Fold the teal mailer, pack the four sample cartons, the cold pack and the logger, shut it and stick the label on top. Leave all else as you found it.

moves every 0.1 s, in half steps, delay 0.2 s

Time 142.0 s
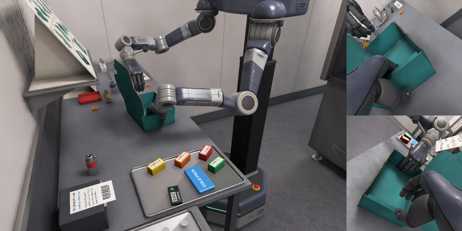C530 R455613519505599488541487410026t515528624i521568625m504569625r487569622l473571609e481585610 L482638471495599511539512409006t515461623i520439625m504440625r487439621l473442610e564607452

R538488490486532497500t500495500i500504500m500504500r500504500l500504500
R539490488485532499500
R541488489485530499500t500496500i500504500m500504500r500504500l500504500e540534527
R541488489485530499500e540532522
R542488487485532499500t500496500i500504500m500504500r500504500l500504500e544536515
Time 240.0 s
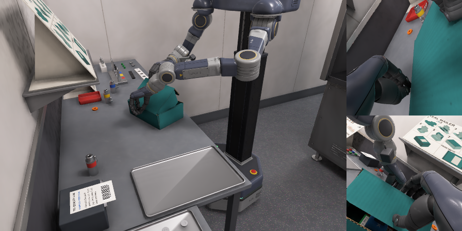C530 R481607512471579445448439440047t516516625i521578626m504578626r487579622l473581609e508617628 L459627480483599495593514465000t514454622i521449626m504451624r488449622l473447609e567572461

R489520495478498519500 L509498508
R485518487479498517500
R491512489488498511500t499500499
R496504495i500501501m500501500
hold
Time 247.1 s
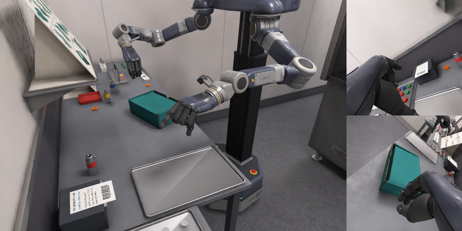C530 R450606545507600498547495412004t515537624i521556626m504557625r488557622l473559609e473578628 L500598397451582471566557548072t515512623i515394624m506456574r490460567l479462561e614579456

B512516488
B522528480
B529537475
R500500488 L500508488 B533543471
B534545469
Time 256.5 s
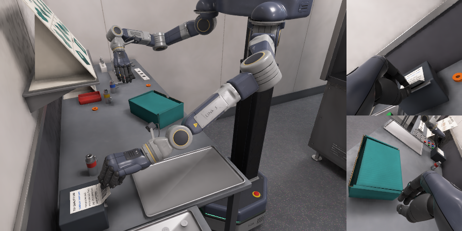C530 R441606526507600497532495405004t515537624i521556626m504557625r488557622l473559609e478578604 L451619363446582479573557536000t515459624i517448625m506456569r490460561l479461555e563558410

L524430511t502488495i502512495m500500497r500499497
L528424515m500500497l500499498
L528424515e555494491
L521448512e529496494
L507478508m500499499r499499499l500499499e505500498
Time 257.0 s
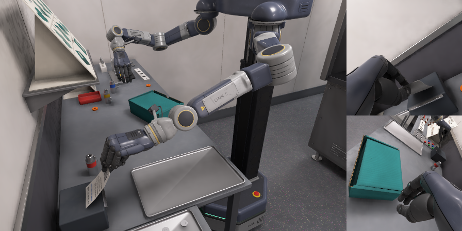C530 R441606526507600497532495405004t515537624i521556626m504557625r488557622l473559609e478578604 L456602365447582479573557536000t515459624i517449625m506456565r491460558l479460552e576555407

Le497498501
L500500504e497500501
Lm500499499r500498499l500499500e497500501
Le497500501
hold
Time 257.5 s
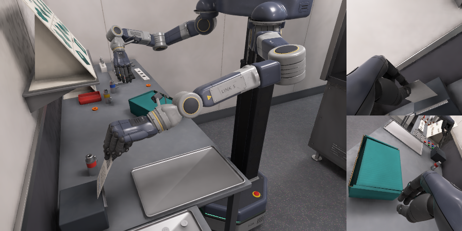C530 R441607526507600497532495405004t515537624i521556626m504557625r488557622l473559609e478578603 L457597366447582479574557536000t515459623i517449625m506455563r490459556l478459551e578555407

hold
L502502523
L506502538499498502500
L512498536498496504500
L512494536498496504500e511578518
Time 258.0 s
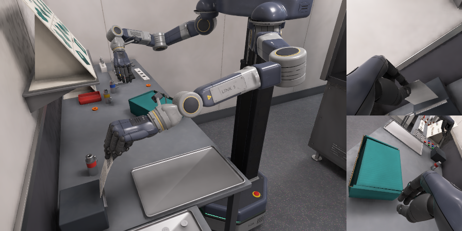C530 R441606526507600497532495405004t515537624i521556626m504557625r488557622l473559609e478578603 L457598369447582479574557536000t515459623i517449625m506455563r490457556l478458551e581564407

L509496537498496504500e507574523
L510498553496496503500e505580531
L516498580496494505500e506594543
L521498596496492509500e506598554
L523496601496490509500e502590561
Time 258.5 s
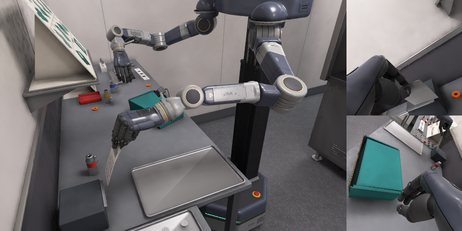C530 R441606526507600497532495405004t515537624i521556626m504557625r488557622l473559609e478578603 L460597381445580475570561538000t515459623i517449625m506455563r490457556l478458551e585587415

L521496601494490508500e496578565
L521498602494492508500
L520500604497492507500
L520498604497492507500
L520498604495492506500e489546566
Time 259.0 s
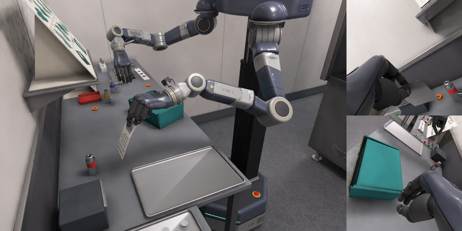C530 R441606526507600497532495405004t515537624i521556626m504557625r488557622l473559609e478578603 L466596408441573466561568541000t515459623i517449625m506455563r490457556l478458551e585610434

L520498604495492506500e491538562
L518500603496492509500e489532561
L515502604496492509500
L513504605495492506500
L509506604495492506500t503488496
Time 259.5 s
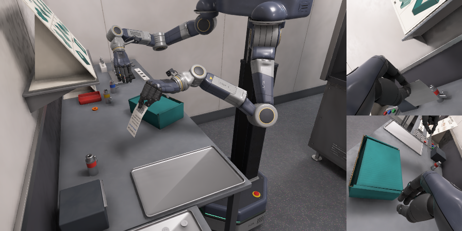C530 R441606526507600497532495405004t515537624i521556626m504557625r488557622l473559609e478578603 L471595436439567458551574544000t515459623i517449625m506455563r490457556l478458551e583621453

L504506601495492506500e460500514
L501508602497492507500e446494503
L501508602497494507500e435490507
L502508600495492506500e426486512
L502508600495492506500e419482522
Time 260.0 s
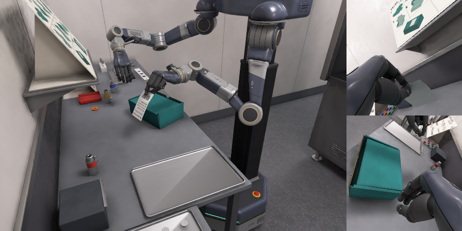C530 R441606526507600497532495405004t515537624i521556626m504557625r488557622l473559609e478578603 L473597465438561451542579544000t515459624i517449625m506455563r490457556l478458551e571621459

L503508603497492507500e418480534
L503506603497492505500e428482555
L502506600497492505500e449488576
L503506579497496505500e471496566
L505502537e490500531
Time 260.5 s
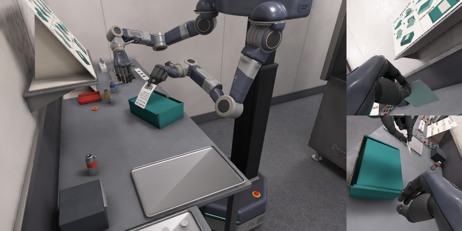C530 R441606526507600497532495405004t515537624i521556626m504557625r488557622l473559609e478578603 L472599492438555443533583544000t515459624i517449625m506455563r490457556l478458551e551617472

hold
hold
L503500499
R514502484 L507510503
R536510457 L513528506e524512511
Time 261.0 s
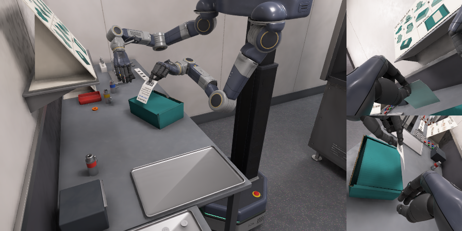C530 R441606526507600497532495405004t515537624i521556626m504557625r488557622l473559609e478578603 L473599500438553442531584544000t515459624i517449625m506455563r490457556l478458551e550617475

R550514435 L519538511499500502500e538520518
R553514430 L529538518496500505500e536518521
R542510447 L531538523495500506500e528512515
R520504476 L527542523491500509500
R504500495 L522546519490500511500
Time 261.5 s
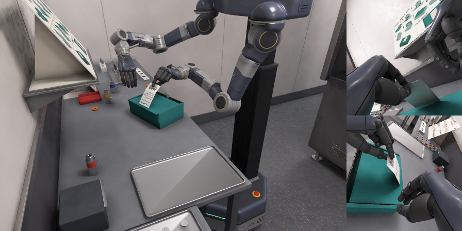C530 R451610513507600497532495405004t515537624i521556626m504557625r488557622l473559609e477582598 L477608503437550441530586542000t515459624i517449625m506455563r490457556l478458551e558621479

L521550516491500509500e519508511
R516504485 L515540511492500507500e518508513
R542510458 L509518504
R558520441
R559528439e501516474
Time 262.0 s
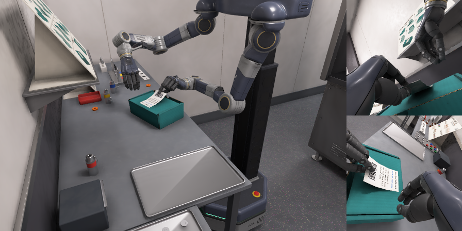C530 R454611509507600497532495405004t515537624i521556626m504557625r488557622l473559609e477583596 L482619508433540437522591535000t515459624i517449625m506455563r490457556l478458551e562622482

R551532449e503516479
R537536464e506520483
R523536480e510520489
R511532492e509516495
R504522497
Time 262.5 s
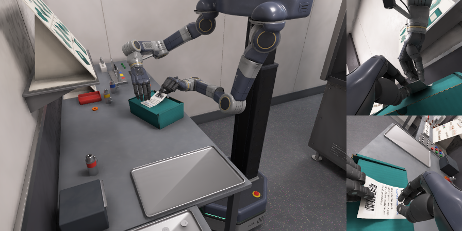C530 R467620495507600497532495405004t515537624i521556626m504557625r488557622l473559609e479588590 L482619508433540437522591535000t515459624i517449625m506455563r490457556l478458551e562622482

Lt504487495i502511495
hold
hold
R507518503 L501496498t502494498i501506498
R510520507m499501501 L499494497t500501500i500501500
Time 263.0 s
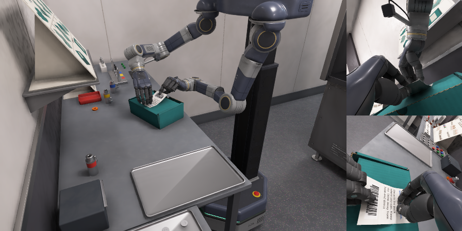C530 R468622495506600496532495405004t515537624i521556626m504556625r488557622l473559609e479589590 L482619508433540437522591535000t516458624i517448625m506455563r490457556l478458551e562622482

R513522510 L499492497t500502500i500499500
R515524511t502498501 L500492496t500503500i500498500
L500492496t500504500i499496500
Rt506496502 L500492496t500509500i499491500m500500502r500501502l500501501
Rt507495503 L498492495t500515500i498487500m500502506r500503503l500500503
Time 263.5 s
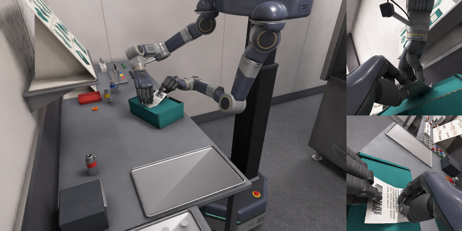C530 R469622496505600495531494405001t511541623i521556626m503556625r488557622l473559609e480590592 L482617507433540437522591535000t515461624i517447625m506455563r490457556l478458551e562622481

Rt508494503m501501502 L499494497503500499500t500515500i499489500m500501504r500502506l500501503
Rt509493503 L505496503507500494500t500513500m500501507r500501504l501502506
L510496507512500488500t501508500m500499504r500500503
Rt510492502 L511496510514500484500m500499504r500500502l500500503
Rt509492502 L514496513514500484500t501501500m500500502r500500502l500500502
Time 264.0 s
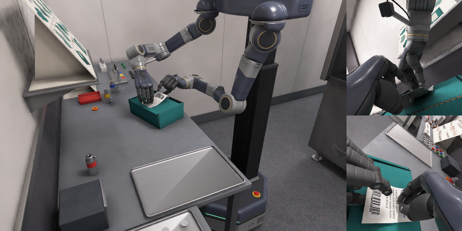C530 R469622496505600495531494405000t512540624i521556626m504555625r488557622l473559609e480590592 L482616507435545439525589538019t514479624i515433625m506456569r490459561l478460556e562622482

Rt508492502 L516496514514500484500t501499500m500500502r500500502
Rm500504502 L512498508514500484500t500495501r500500502
Rt507492502m499504502 L505498503509500491500t500493500m500500502r500500502l501500501
L503498499504500497500t500494500r500500502e505502504
Rt507491502m499505502
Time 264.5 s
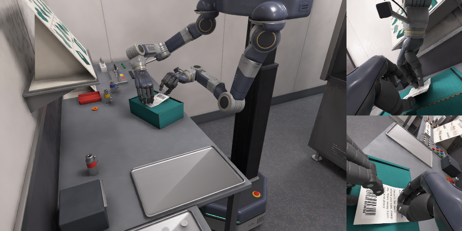C530 R469622496506600496531494405002t515539624i521556626m505554625r488557622l473559609e480590592 L485616510442561446537579549019t515478624i515433625m507456573r490460564l478461559e561622483

hold
Rm500506502
hold
Rt506491502 L502502496
Rt506490502m500506502 L501502494
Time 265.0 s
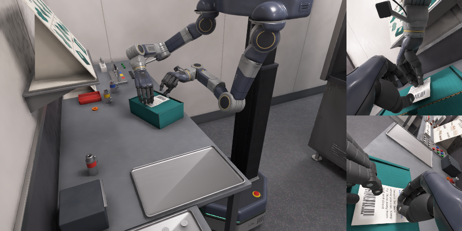C530 R469622496506600496531494405002t516539624i521556626m504555625r488557622l473559609e480590592 L485616510443562446538578549015t516474624i515433625m507456574r490460566l479461560e562622484

Rt506490503
Rt506490503m499506503
Rt502495501i500499499m500503501
Rt500503499i500496499m500499500
Rt500506498i500496498m500498499 L511492490501504498500t500508500i500492500
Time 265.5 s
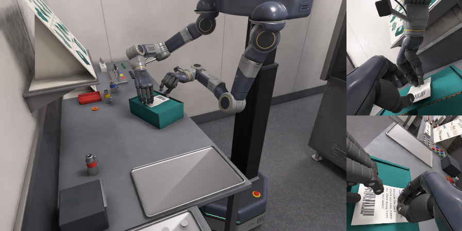C530 R469622496506600496531494405003t516538624i521556626m504557625r488557622l473559609e480590592 L485617510443562446538578549015t516474624i515433625m507456574r490460566l479461560e562622484

R509520504t501509498i500495499m500497500 L538476467499514493500t500509500i500491500
R509518504t501510497i500496499m500497500 L559462444499522488500t500507500i500493500
R510514502i500497499 L567458432499524488500t500511500i500489500m500501500
R514512507t502505499i500498499 L561460427497522492500t500506500i500495500
R524512515t502502500i500500499m500501501 L548466421498516495500t500513500i500488500
